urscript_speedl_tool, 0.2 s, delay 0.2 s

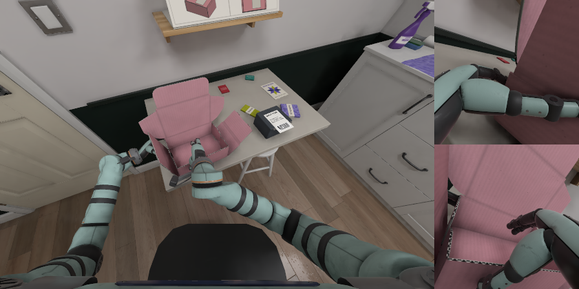R -93 474 259, -35 89 30, 5 -30 95, 81, tips 13 -7 103, 18 89 104, 4 89 105. L -198 511 318, 96 28 -2, -6 13 -99, 71, tips 69 16 83, 24 -68 104, 3 -68 105. Base. Head 0 47. Camera 1314, 0 84 55, 100 0 0

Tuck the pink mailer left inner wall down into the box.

speedl(in_tool([-0.001, 0.002, -0.002, -0.02, -0.01, 0.01]), a=5) # right
rq_move(0) # right
set_thumb([0.000, 0.000, 0.000]) # right
set_index([0.000, 0.000, 0.000]) # right
set_middle([0.000, 0.000, 0.000]) # right
speedl(in_tool([0.008, 0.003, 0.005, 0.27, 0.12, -0.31]), a=5) # left
rq_move(34) # left
set_thumb([0.000, 0.000, 0.000]) # left
set_index([0.000, 0.000, 0.000]) # left
set_middle([0.000, 0.000, 0.000]) # left
set_base([0.000, 0.000, 0.00])
set_head([0.00, 0.00])
